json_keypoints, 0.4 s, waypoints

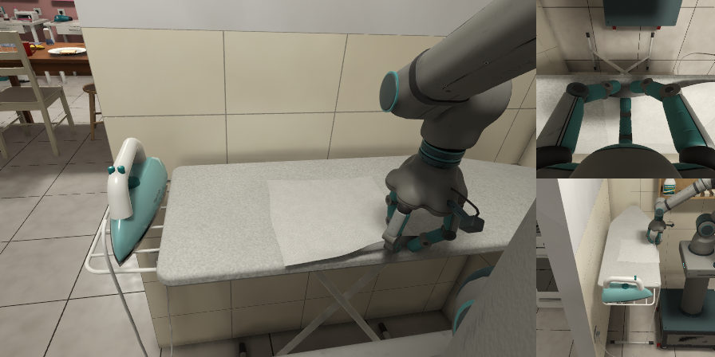R 325 -99 897, 7 0 -100, 50 87 4, 20, tips 0 -21 177, 16 10 176, -17 10 176. Camera -62 239 1294, 83 -17 -52, -17 -98 4
{"arm": {"points": [316.5, -99.5, 1016.9, 315.2, -116.7, 896.5, 335.2, -81.9, 898.0], "thumb": [0.0, -20.9, 177.0], "index": [16.3, 9.5, 176.5], "middle": [-17.2, 9.8, 176.2]}}

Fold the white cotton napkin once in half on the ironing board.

{"arm": {"points": [313.8, -104.2, 1015.3, 315.3, -114.7, 895.1, 327.6, -93.3, 896.0], "thumb": [0.0, -14.0, 174.3], "index": [9.2, 5.4, 173.6], "middle": [-10.0, 6.4, 173.3]}}
